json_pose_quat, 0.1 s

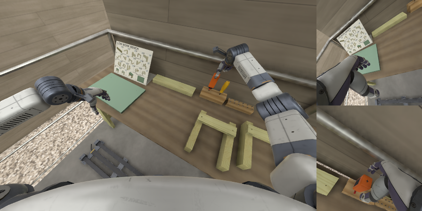R 759 -417 238, 5 9 -99, 84 -55 -1, 73, tips 15 3 124, 24 90 125, 7 91 125, -10 40 66, -22 39 60. L 468 291 250, -1 0 -100, -97 26 1, 82, tips 15 2 125, 21 -95 126, 4 -95 126, -12 -95 122, -28 -94 107. Base. Head 0 52. Camera 125 0 684, 62 0 -79, 0 -100 0
{"right": {"position": [0.759, -0.417, 0.238], "rotation": [0.029, -0.878, -0.476, -0.045], "gripper": 0.073, "thumb": [0.015, 0.003, 0.124], "index": [0.024, 0.090, 0.125], "middle": [0.007, 0.091, 0.125], "ring": [-0.010, 0.040, 0.066], "little": [-0.022, 0.039, 0.060]}, "left": {"position": [0.468, 0.291, 0.250], "rotation": [0.001, 0.608, -0.794, -0.003], "gripper": 0.082, "thumb": [0.015, 0.002, 0.125], "index": [0.021, -0.095, 0.126], "middle": [0.004, -0.095, 0.126], "ring": [-0.012, -0.095, 0.122], "little": [-0.028, -0.094, 0.107]}, "base": [0.000, 0.000, 0.000], "head": [-0.001, 0.907]}

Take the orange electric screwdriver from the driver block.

{"right": {"position": [0.763, -0.420, 0.214], "rotation": [0.027, -0.878, -0.475, -0.046], "thumb": [0.015, 0.002, 0.124], "index": [0.024, 0.091, 0.125], "middle": [0.006, 0.091, 0.125], "little": [-0.021, 0.039, 0.060]}, "left": {"ring": [-0.012, -0.096, 0.122], "little": [-0.028, -0.096, 0.106]}, "head": [-0.003, 0.907]}
